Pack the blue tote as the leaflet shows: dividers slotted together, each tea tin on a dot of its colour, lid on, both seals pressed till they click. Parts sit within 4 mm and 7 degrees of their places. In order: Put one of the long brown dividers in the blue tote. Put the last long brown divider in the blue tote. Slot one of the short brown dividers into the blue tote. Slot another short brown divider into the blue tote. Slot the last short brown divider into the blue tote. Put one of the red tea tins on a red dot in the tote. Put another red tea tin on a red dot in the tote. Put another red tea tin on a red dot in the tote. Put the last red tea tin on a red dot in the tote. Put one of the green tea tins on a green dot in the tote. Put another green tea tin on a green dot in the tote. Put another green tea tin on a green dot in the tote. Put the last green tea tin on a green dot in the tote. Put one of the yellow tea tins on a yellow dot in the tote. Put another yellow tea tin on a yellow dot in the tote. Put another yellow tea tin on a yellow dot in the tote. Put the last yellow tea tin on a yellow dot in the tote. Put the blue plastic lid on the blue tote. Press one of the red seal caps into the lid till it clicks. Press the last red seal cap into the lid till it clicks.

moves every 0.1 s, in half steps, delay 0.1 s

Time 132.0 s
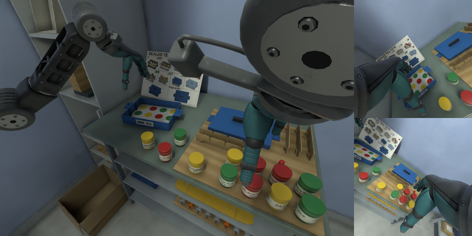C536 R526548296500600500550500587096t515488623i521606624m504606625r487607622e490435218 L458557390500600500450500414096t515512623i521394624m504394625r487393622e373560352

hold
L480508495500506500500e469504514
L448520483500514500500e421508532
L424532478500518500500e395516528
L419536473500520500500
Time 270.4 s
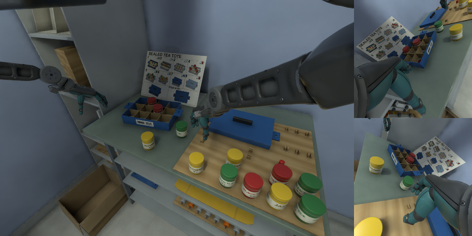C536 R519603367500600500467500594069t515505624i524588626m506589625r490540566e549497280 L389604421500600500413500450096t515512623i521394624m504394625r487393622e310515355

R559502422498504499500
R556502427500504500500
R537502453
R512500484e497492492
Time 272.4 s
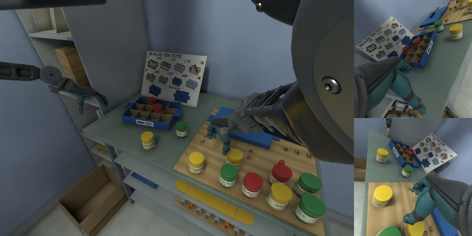C536 R530604353500600500469500595070t515505624i524589626m506589625r490540566e519503261 L389604421500600500413500450096t515512623i521394624m504394625r487393622e310516355

Re419544502
Re420544509
Re420544516
R505500494t500499500e429534516
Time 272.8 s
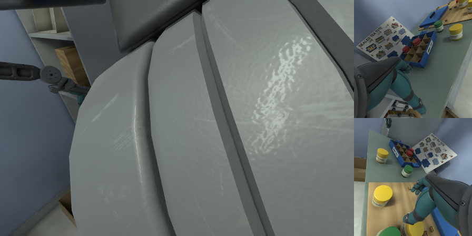C536 R530604353500600500469500595070t515505624i524589626m506589625r490540566e501513263 L389604421500600500413500450096t515512623i521394624m504394625r487393622e310516355

R527500464500502500500e462508501
R551500434498504499500
R561500418498504499500
R557498421500504500500i500501500m500501500
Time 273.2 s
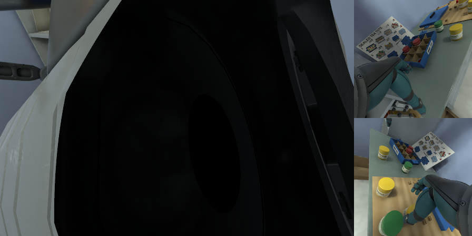C536 R539603341501600500471501596070t515504624i524589626m506589625r490540566e498511261 L389604421500600500413500450096t515512623i521394624m504394625r487393622e310516355

R555500425500504500500e493490492
R553500430500504500500e482506505
R542506443500504500500
R532512458
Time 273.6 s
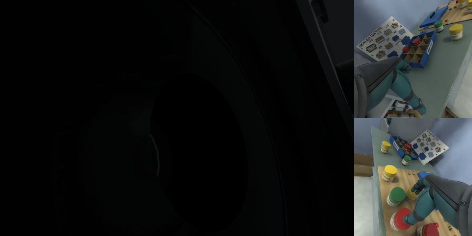C536 R549604327500600500474500596071t515504624i524590626m506590625r490540566e496511261 L389604421500600500413500450096t515512623i521394624m504394625r487393622e310515355

R520520474
R507522490
R499516497
R500506500
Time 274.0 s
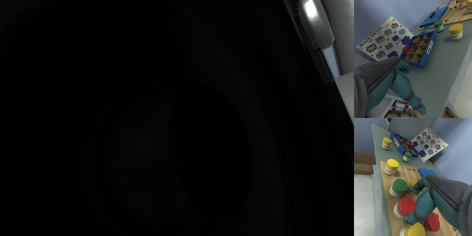C536 R552608323500600500474500597071t515504624i524590626m506590625r490540566e497512262 L389604421500600500413500450096t515512623i521394624m504394625r487393622e310515355

hold
hold
R500510500t500501500i500501500m500499500
R502520501t501500500
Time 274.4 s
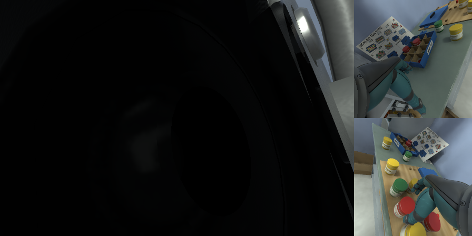C536 R552609323500600500474500597071t515504624i524590626m506590625r490540566e497512262 L389604421500600500413500450096t515512623i521394624m504394625r487393622e310515355

R502524501t500505500i500499500m500498500
R500522500t500502500i500497500
R500520500t500504500i500499500m500498500
R500516500t500499500i500498500m500499500
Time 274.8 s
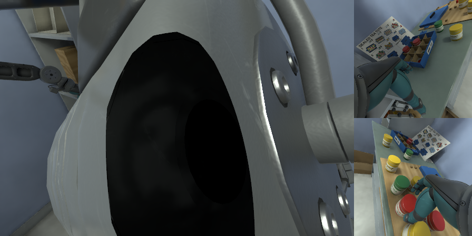C536 R552613323500600500474500597067t515507624i524589626m506588625r490540566e498515264 L389604421500600500413500450096t515512623i521394624m504394625r487393622e310515355

hold
hold
Rt500504500i500496500m500495500
hold
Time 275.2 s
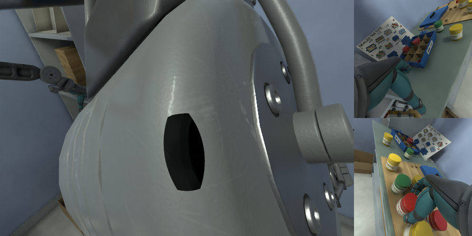C536 R552614323500600500474500597065t515507625i524587626m506587625r490540566e498515265 L389604421500600500413500450096t515512623i521394624m504394625r487393622e310515355

Ri500496500m500495500
Rt500504500i500496500m500495500
Rt500504500i500496500m500495500
Rt500504500i500495500m500495500
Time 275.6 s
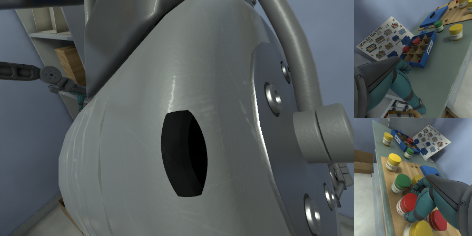C536 R552614323500600500474500597055t515512625i524582626m506581625r490540566e498515265 L389604421500600500413500450096t515512623i521394624m504394625r487393622e310515355

Rt500504500i500495500m500495500
Rt500499500i500495500m500495500
Rt499500500i500499500m500499500
Rt500507499i499498499m500498499r500500499
Rt501514499i499496499m500497499r500500497
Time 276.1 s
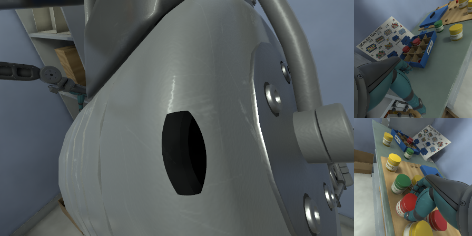C536 R552614323500600500474500597051t515512625i524578626m506577626r490540566e498515265 L389604421500600500413500450096t515512623i521394624m504394625r487393622e310515355

Rt501517498i499494499m500494498
Rt501515498r500500497
R500498500t501515498i499492499m500492498r500500497
R500486500
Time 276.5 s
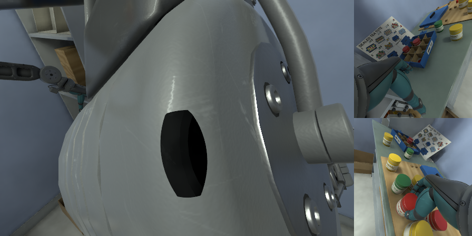C536 R552614323500600500474500597048t515515624i524578625m506577625r490540562e498515265 L389604421500600500413500450096t515512623i521394624m504394625r487393622e310515355

R500472500r500500497
R500456500r500501497
R500442500
R500426500
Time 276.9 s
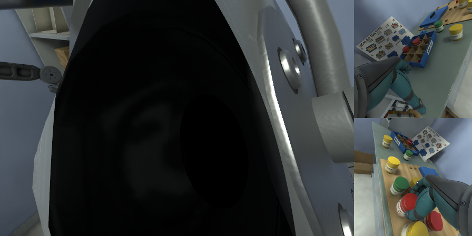C536 R552607323501600500474500597048t515515624i524578625m506577625r490541559e497511261 L389604421500600500413500450096t515512623i521394624m504394625r487393622e310515355

R495422506i500492499r500501498
R477444529
R457474555500498500500
R446492569500496500500
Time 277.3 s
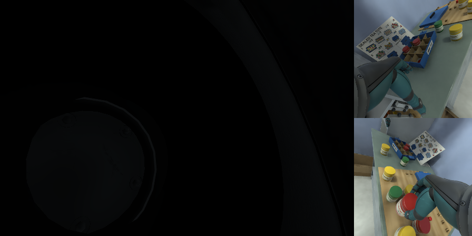C536 R549594327501600499474501597048t515515624i524578625m506577625r490542556e494506257 L389604421500600500413500450096t515512623i521394624m504394625r487393622e310515355

R445498571502494501500
R447498570
R447500572500496500500
R445500571500496500500
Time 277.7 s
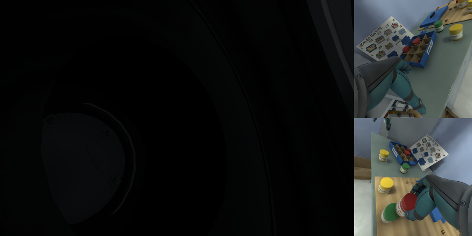C536 R537593342501600500471500596048t515515624i524578625m507577625r490542556e493509260 L389604421500600500413500450096t515512623i521394624m504394625r487393622e310515355

R445498571500494500500
R443498570e517520515
R443498570502496501500
R446500569502496501500
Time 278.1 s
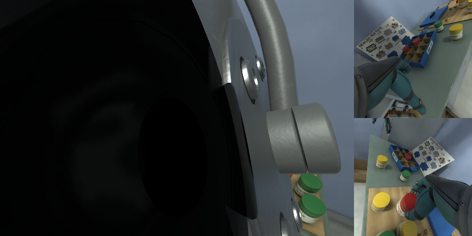C536 R525593358501600499467501595048t515515624i524578625m507577625r490542556e495514263 L389604421500600500413500450096t515512623i521394624m504394625r487393622e310516355

R443500570501496503500
R443500570500496500500e520530532
R443498570500494500500
R443498570500494500500e506536541
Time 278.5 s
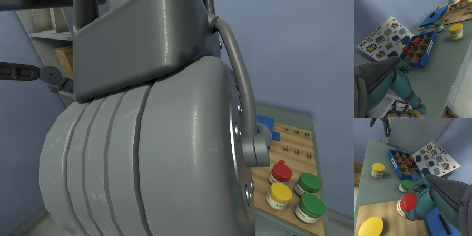C536 R513594373501600500464501593048t515515624i524578625m507577625r490542556e497522271 L389604421500600500413500450096t515512623i521394624m504394625r487393622e310516355

R442500572e514536545
R443500570500496500500
R447498570500494500500e500538554
R443498570502496501500e513534555
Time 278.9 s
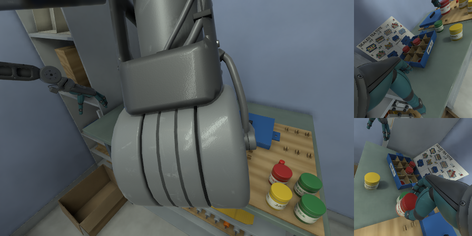C536 R501593388501600499461501592048t515515624i524578625m507577625r490542556e498530282 L389604421500600500413500450096t515512623i521394624m504394625r487393622e310516355

R444498568502496501500
R445498566500496500500e510530561
R441498569500496500500e513528564
R446500569500496500500e509526567
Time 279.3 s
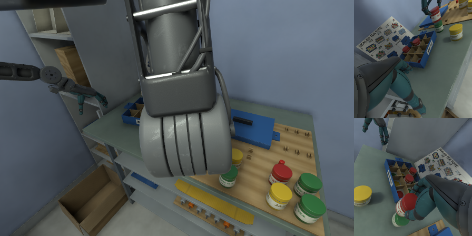C536 R488593403501600499458501591048t515515624i524578625m507577625r490542556e501537294 L389604421500600500413500450096t515512623i521394624m504394625r487393622e310516355

R450500565502496501500e512522566
R458508553502496501500
R470518539e509510545
R481524520
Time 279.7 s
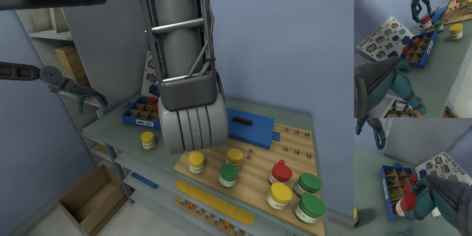C536 R478595415501600500456500590048t515515624i524578625m507577625r490542556e502540307 L389604421500600500413500450096t515512623i521394624m504394625r487393622e310516355

R495524506
R500516500
hold
hold
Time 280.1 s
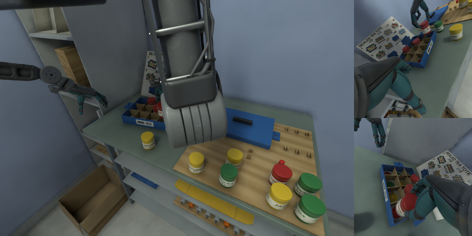C536 R477599417500600500456500590048t515515624i524578625m507577625r490542556e502541308 L389604421500600500413500450096t515512623i521394624m504394625r487393622e310516355

hold
R500508500
R502516501
R502520501
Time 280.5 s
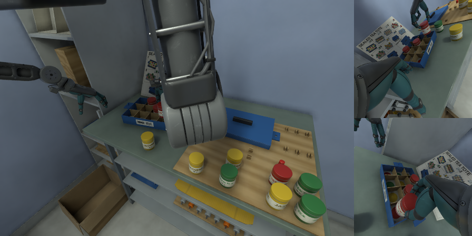C536 R477599417500600500456500590048t515515624i524578625m507577625r490542556e502541308 L389604421500600500413500450096t515512623i521394624m504394625r487393622e310516355

R500518500
R500524500
R500528500
R502530501
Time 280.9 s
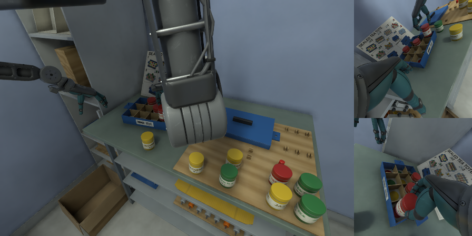C536 R477605417500600500456500590048t515515624i524578625m507577625r490542556e502541309 L389604421500600500413500450096t515512623i521394624m504394625r487393622e310516355

R500530500
R500528500
R500526500
R500522500
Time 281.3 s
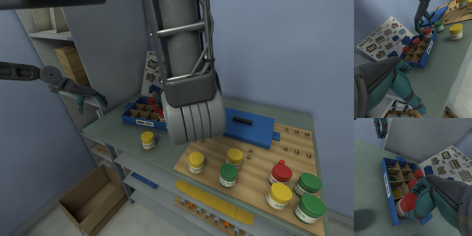C536 R477611417500600500456500590048t515515624i524578625m507577625r490542556e502541310 L389604421500600500413500450096t515512623i521394624m504394625r487393622e310516355

R500518500
R500514500
R500510500
hold
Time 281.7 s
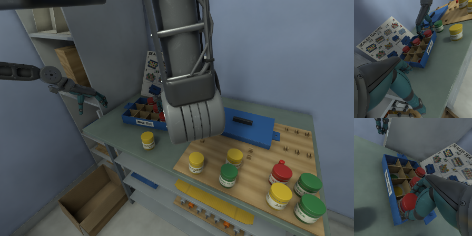C536 R477615417500600500456500590048t515515624i524578625m507577625r490542556e502541311 L389604421500600500413500450096t515512623i521394624m504394625r487393622e310516355

R500502500
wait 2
Rt501508499i499496499m500496499
Rt500501500i500500501m500499500
Rt500498500i500502500m500502500
Rt500496500i500504500m500504500
Rt500491500i500509500m500510500r500499502
Rt500493500m500510500r500499505
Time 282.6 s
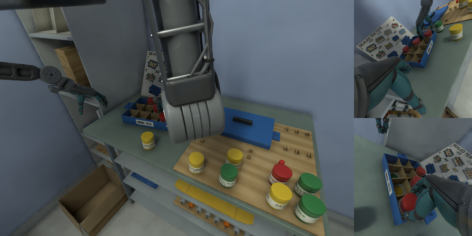C536 R477615417500600500456500590052t515512624i524580625m507579625r490542556e502541311 L389604421500600500413500450096t515512623i521394624m504394625r487393622e310516355

Rt500496500m500506500r500498506
Ri499501500r500499506
Rr500499505
hold
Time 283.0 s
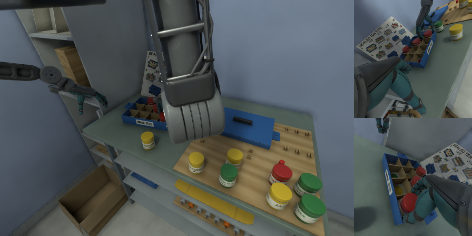C536 R477615417500600500456500590067t515506624i524587626m507588625r490540563e502541311 L389604421500600500413500450096t515512623i521394624m504394625r487393622e310516355

Rr500500502
hold
hold
R500486500
R500472500
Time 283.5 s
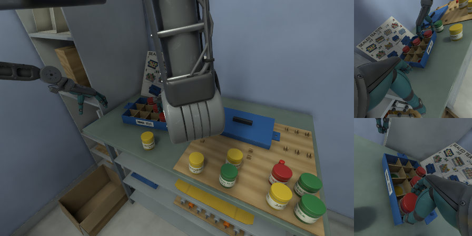C536 R477615417500600500456500590067t515506624i524587626m507588625r490540566e502541311 L389604421500600500413500450096t515512623i521394624m504394625r487393622e310516355

R503456499
R507448495
R528456476
R552476454498502499500e528482452
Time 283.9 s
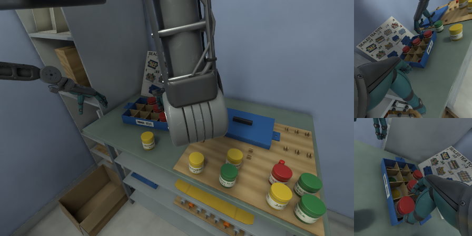C536 R478605416500600500456500590067t515506624i524587626m507588625r490540566e505540307 L389604421500600500413500450096t515512623i521394624m504394625r487393622e310516355

R568492440498504499500
R572498435499504502500i500501500
R575500434500504500500
R577500435500504500500t500499500m500501500
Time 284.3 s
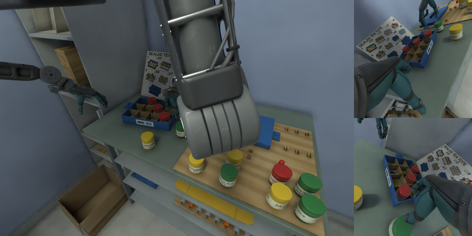C536 R493603404500600500458500591067t515506624i524588626m507588625r490540566e514533294 L389604421500600500413500450096t515512623i521394624m504394625r487393622e310515355

R575498434500504500500e545456444
R577498435500504500500
R577500435500506500500
R577502435
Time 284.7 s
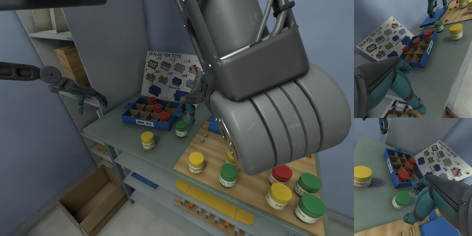C536 R507603391500600500460500592068t515505624i524588626m507588625r490540566e522526285 L389604421500600500413500450096t515512623i521394624m504394625r487393622e310516355

R576502433500504500500e544440461
R576500433500504500500i500501500
R576502433500506500500
R577502435
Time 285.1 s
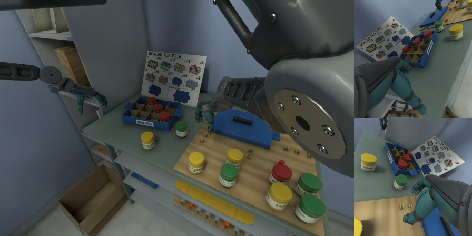C536 R526603375500600500464500593069t515505624i524589626m507588625r490540566e534509275 L389604421500600500413500450096t515512623i521394624m504394625r487393622e310516355

R577502435498504499500e536440482
R577502435498504499500t500499500m500501500
R574502436500506500500e502466479
R576500437i500501500
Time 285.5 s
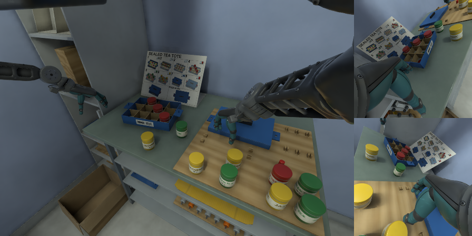C536 R542603361501600500467500594069t515505624i524589626m507589625r490540566e539498271 L389604421500600500413500450096t515512623i521394624m504394625r487393622e310515355

R575500434500504500500
R575502434500504500500t500499500m500501500
R575502434500504500500e464516482
R575500434498504499500e461526489
